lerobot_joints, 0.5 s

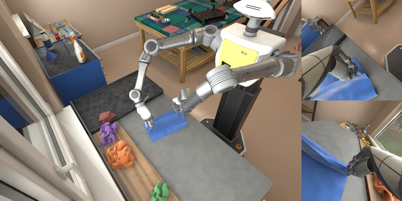R joints 73 51 -115 72 1 35 66, 663 -176 82, 2 17 -98, 15 97 18, 2, tips 18 46 135, 26 61 137, 6 66 135, -11 55 132. L joints 105 9 -133 97 -18 1 116, 417 -143 85, 3 17 -99, 15 97 17, 0, tips 16 -38 134, 27 -52 135, 6 -53 136, -12 -52 131. Torso joints 787. Base. Camera 1027 448 1061, -37 -59 -72, -81 59 -7
{"right_j1.pos": 73.1, "right_j2.pos": 50.7, "right_j3.pos": -114.7, "right_j4.pos": 72.1, "right_j5.pos": 1.4, "right_j6.pos": 35.3, "right_j7.pos": 65.7, "right_grip.pos": 2, "right_thumb_x.pos": 17.6, "right_thumb_y.pos": 45.5, "right_thumb_z.pos": 135.0, "right_index_x.pos": 25.6, "right_index_y.pos": 61.3, "right_index_z.pos": 136.9, "right_middle_x.pos": 6.4, "right_middle_y.pos": 65.8, "right_middle_z.pos": 135.4, "right_ring_x.pos": -11.1, "right_ring_y.pos": 55.3, "right_ring_z.pos": 131.7, "left_j1.pos": 104.6, "left_j2.pos": 9.3, "left_j3.pos": -132.6, "left_j4.pos": 97.2, "left_j5.pos": -18.4, "left_j6.pos": 1.2, "left_j7.pos": 116.5, "left_grip.pos": 0, "left_thumb_x.pos": 16.5, "left_thumb_y.pos": -37.8, "left_thumb_z.pos": 133.9, "left_index_x.pos": 27.1, "left_index_y.pos": -51.9, "left_index_z.pos": 135.0, "left_middle_x.pos": 5.8, "left_middle_y.pos": -52.5, "left_middle_z.pos": 136.4, "left_ring_x.pos": -11.5, "left_ring_y.pos": -51.7, "left_ring_z.pos": 131.2, "t1.pos": 786.7, "forward.pos": 0.0, "left.pos": 0.0, "turn_left.pos": 0.0}

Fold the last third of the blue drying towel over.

{"right_j1.pos": 68.4, "right_j2.pos": 51.3, "right_j3.pos": -111.7, "right_j4.pos": 69.3, "right_j5.pos": 2.8, "right_j6.pos": 38.3, "right_j7.pos": 60.7, "right_grip.pos": 0, "right_thumb_x.pos": 20.5, "right_thumb_y.pos": 70.2, "right_thumb_z.pos": 124.2, "right_index_x.pos": 22.3, "right_index_y.pos": 44.9, "right_index_z.pos": 130.6, "right_middle_x.pos": 6.1, "right_middle_y.pos": 58.7, "right_middle_z.pos": 132.4, "right_ring_x.pos": -11.1, "right_ring_y.pos": 55.3, "right_ring_z.pos": 131.7, "left_j1.pos": 106.0, "left_j2.pos": 2.7, "left_j3.pos": -134.6, "left_j4.pos": 92.7, "left_j5.pos": -15.1, "left_j6.pos": 2.1, "left_j7.pos": 118.3, "left_grip.pos": 0, "left_thumb_x.pos": 18.5, "left_thumb_y.pos": -58.8, "left_thumb_z.pos": 125.9, "left_index_x.pos": 21.2, "left_index_y.pos": -39.6, "left_index_z.pos": 129.6, "left_middle_x.pos": 6.2, "left_middle_y.pos": -45.1, "left_middle_z.pos": 132.1, "left_ring_x.pos": -11.5, "left_ring_y.pos": -51.6, "left_ring_z.pos": 131.2, "t1.pos": 786.7, "forward.pos": 0.0, "left.pos": 0.0, "turn_left.pos": 0.0}
